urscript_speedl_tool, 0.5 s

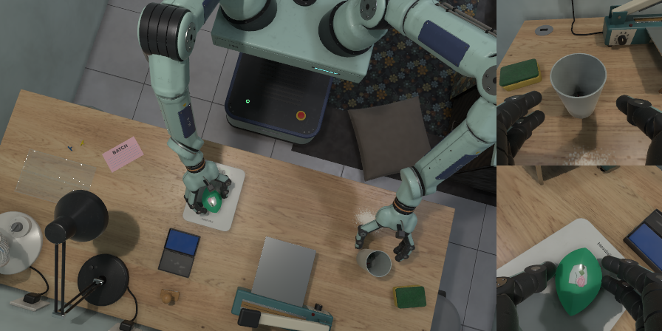R -115 1247 42, 20 81 -55, -86 -12 -49, 63, tips 0 -44 177, 15 40 178, -15 42 178. L 421 1191 -110, -16 69 -70, -98 0 22, 103, tips 0 64 176, 15 -62 178, -15 -62 178. Camera 1292, 1 99 13, 100 -1 0

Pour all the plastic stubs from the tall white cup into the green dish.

speedl(in_tool([0.015, 0.007, -0.079, -0.01, 0.03, 0.03]), a=5) # right
rq_move(106) # right
set_thumb([0.000, -0.029, 0.000]) # right
set_index([0.000, 0.031, 0.000]) # right
set_middle([0.000, 0.028, 0.000]) # right
speedl(in_tool([0.001, 0.000, 0.097, 0.00, 0.00, 0.00]), a=5) # left
rq_move(101) # left
set_thumb([0.000, -0.001, 0.001]) # left
set_index([0.000, 0.008, 0.000]) # left
set_middle([0.000, 0.008, 0.000]) # left
